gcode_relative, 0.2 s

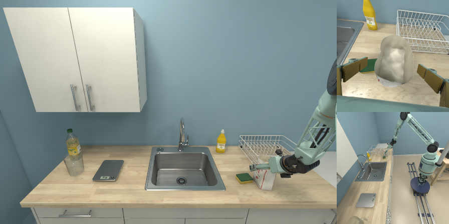R 877 -430 117, 68 -5 -74, -8 -100 0, 176. Base. Camera 74 210 819, 94 0 -34, 0 -100 0

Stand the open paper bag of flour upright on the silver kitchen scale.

G91 G1 X6.3 Y0.2 Z-16.1
